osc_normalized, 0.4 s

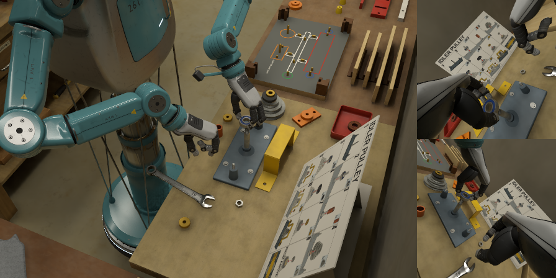R 384 -232 1016, 0 0 -100, 94 34 0, 11, tips 15 28 124, 15 65 125, 6 43 74. L 441 -75 1003, 0 0 -100, -94 34 0, 31, tips 15 -22 124, 24 -68 125, 6 -69 125. Base. Camera 730 -896 1899, -30 60 -74, 91 40 -4

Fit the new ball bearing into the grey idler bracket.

[0.000, 0.000, 0.000, 0.000, 0.000, 0.000, 0.76, 0.000, 0.000, 0.000, 0.000, 0.000, 0.000, 0.000, 0.000, 0.000, 0.029, 0.009, -0.003, 0.000, 0.000, 0.000, 0.65, 0.000, 0.000, 0.000, 0.000, 0.000, 0.000, 0.000, 0.000, 0.000, 0.000, 0.000, 0.000]
